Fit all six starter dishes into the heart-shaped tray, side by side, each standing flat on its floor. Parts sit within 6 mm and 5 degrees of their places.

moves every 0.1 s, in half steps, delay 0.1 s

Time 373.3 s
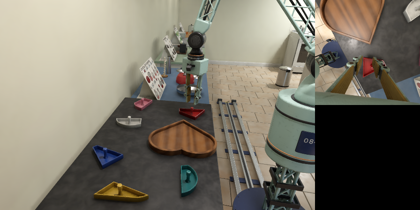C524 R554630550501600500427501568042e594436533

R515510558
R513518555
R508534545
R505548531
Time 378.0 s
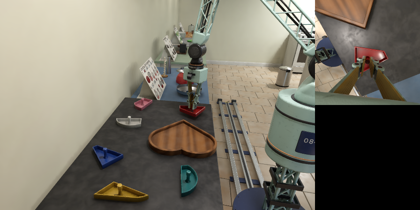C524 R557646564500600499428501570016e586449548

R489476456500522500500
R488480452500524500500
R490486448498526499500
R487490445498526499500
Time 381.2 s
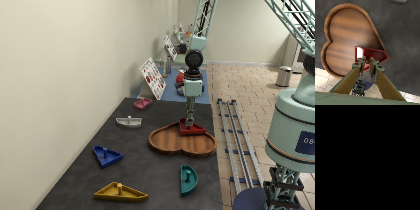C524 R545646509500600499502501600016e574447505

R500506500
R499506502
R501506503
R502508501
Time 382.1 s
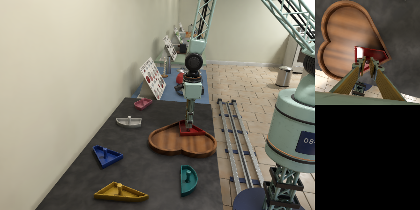C524 R545649509500600499502501600016e571449505

R500498500
hold
hold
hold
hold
hold
hold
R500500500
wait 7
R500498500500500500519
R498500499
hold
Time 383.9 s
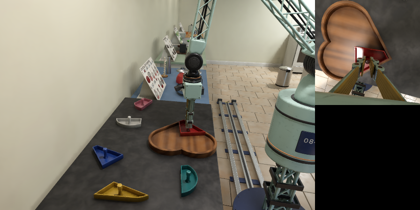C524 R545649509500600499502501600020e571449505

hold
hold
R502494501
R503488499
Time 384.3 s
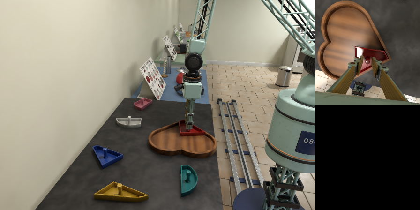C524 R545648509500600499502501600035e571449505

R501476498
R498466499
R500462500
R500462500
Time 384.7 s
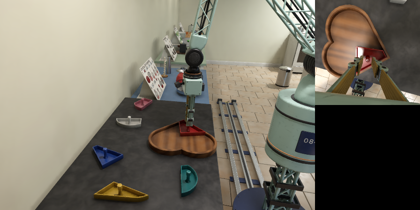C524 R545641509500600499502501600035e577443504

R498470499
R500478500
R500490500
hold
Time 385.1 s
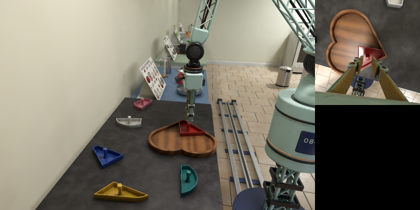C524 R545636509500600499502501600035e581440504

hold
R496500501
R486496504
R475492506
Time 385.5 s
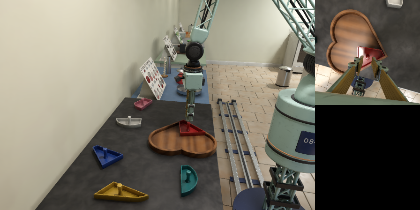C524 R544636509500600499502501600035e581440504

R454492510
R439492513500500500504
R424490519
R417488523
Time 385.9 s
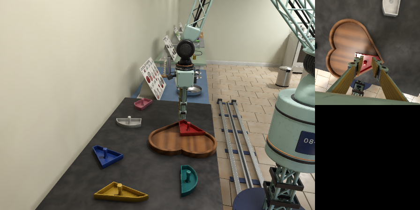C524 R533634512501600499502501600039e580441505

R410490523
R408494524
R409496527
R408500529
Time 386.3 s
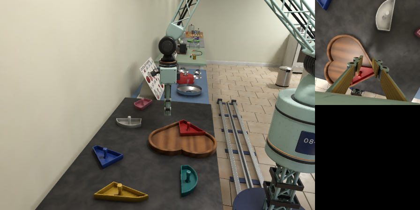C524 R511632518502600499502501600039e573448508

R407502526
R408502522
R409502520
R408502522
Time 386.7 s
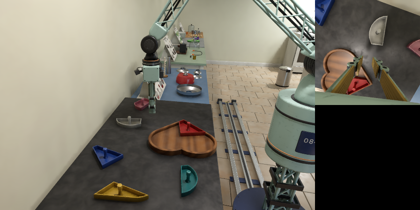C524 R493632523502600499502501600039e566455510

R408506524
R407510526501500504505
R416512525
R432514522
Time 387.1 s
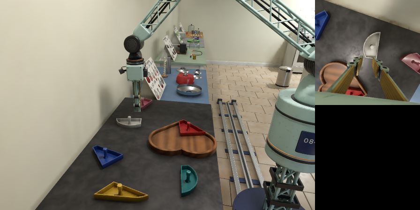C524 R471633529503600498502501600044e555471513

R451516515
R468516508502500507497
R484510503
hold
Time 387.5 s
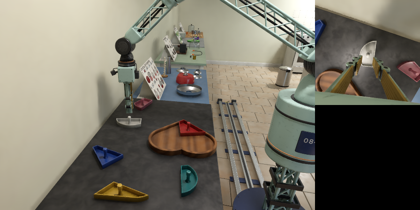C524 R463636531501600499502501600044e552477514

hold
hold
hold
hold
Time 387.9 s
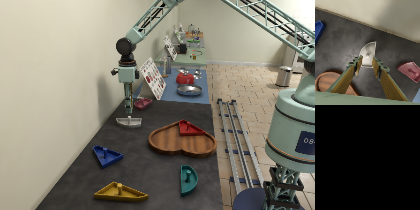C524 R463636531500600499502501600041e552476514

R499512502
R497526501500500500497
R495538503
R495542503500500500495
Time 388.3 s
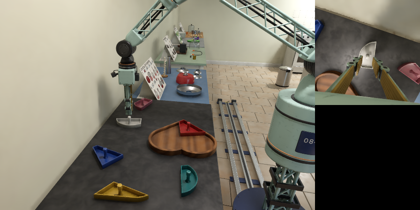C524 R463640531500600499502501600040e551478515

R497544503
R500546500
R500538500
R499528502
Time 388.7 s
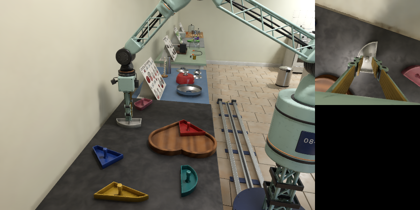C524 R462651532501600499502501600036e547486516

R499514502
R500506500500500500503
R500498500500500500503
R500500500500500500463
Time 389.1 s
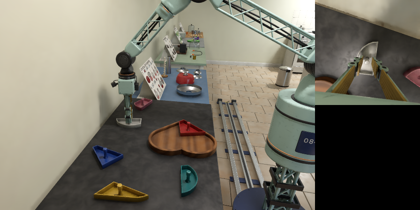C524 R462652532500600499502501600038e546487516

hold
R500500500
hold
hold
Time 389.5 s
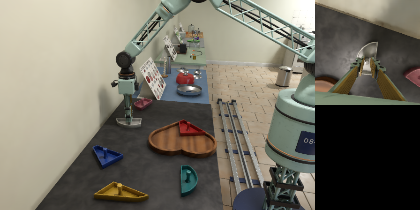C524 R462652532500600499502501600017e546487516

hold
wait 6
R500498500
R498494499
R498490499
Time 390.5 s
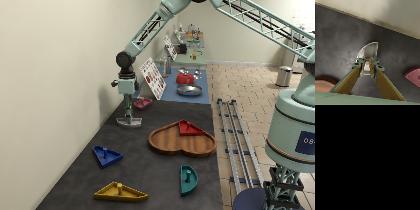C524 R462652532500600499502501600016e546487516

R500486500
R500482500
R501478498
R504472499
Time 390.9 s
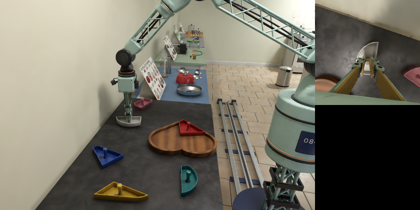C524 R462649532500600499502501600016e547485515

R509466499
R515458492500494500500
R526458485500484500500
R541460478501476498500
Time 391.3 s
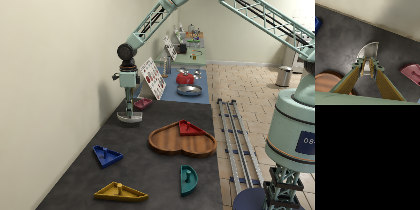C524 R466641530499600499496501600016e552476514

R551460473499472497500
R561466468499468497500
R567474463499466496500
R568482461499464496500
